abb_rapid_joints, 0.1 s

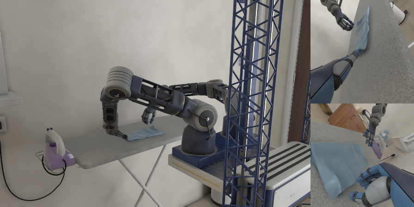R joints 37 89 80 72 -41 60 -80, 782 -39 924, 8 18 -98, -12 98 17, 22, tips 12 22 105, 18 57 106, 4 57 106, -10 58 102. L joints 74 61 52 118 8 3 -110, 655 289 902, 28 10 -96, -62 78 -10, 25, tips 47 -87 62, 22 -120 82, 4 -129 85, -15 -121 82. Torso joints 600. Camera -619 1012 1498, 76 -60 -25, -62 -79 0
T_ROB_R: MoveAbsJ [37.1,89.0,80.3,71.8,-41.0,59.7,-80.4], vmax, fine, tool0;
T_ROB_R: g_MoveTo 22.4;
T_ROB_R: Set_thumb [12.5,21.9,104.7];
T_ROB_R: Set_index [17.7,56.9,105.5];
T_ROB_R: Set_middle [3.8,57.0,105.5];
T_ROB_R: Set_ring [-10.4,57.6,102.3];
T_ROB_L: MoveAbsJ [73.6,61.4,52.2,117.6,8.1,3.4,-110.4], vmax, fine, tool0;
T_ROB_L: g_MoveTo 24.6;
T_ROB_L: Set_thumb [46.8,-87.3,62.5];
T_ROB_L: Set_index [22.4,-120.2,81.6];
T_ROB_L: Set_middle [3.5,-128.8,85.2];
T_ROB_L: Set_ring [-14.8,-121.4,82.3];
Set_torso [599.7];

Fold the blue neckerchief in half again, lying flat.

T_ROB_R: MoveAbsJ [37.2,88.9,80.4,71.8,-40.8,59.9,-80.4], vmax, fine, tool0;
T_ROB_R: g_MoveTo 22.8;
T_ROB_R: Set_thumb [12.6,21.7,104.7];
T_ROB_R: Set_index [17.6,57.0,105.5];
T_ROB_R: Set_middle [3.8,56.5,105.5];
T_ROB_R: Set_ring [-10.4,57.1,102.3];
T_ROB_L: g_MoveTo 24.5;
T_ROB_L: Set_thumb [47.0,-86.9,62.3];
T_ROB_L: Set_index [22.3,-120.0,81.8];
T_ROB_L: Set_middle [3.5,-128.8,85.3];
T_ROB_L: Set_ring [-14.9,-121.5,82.1];
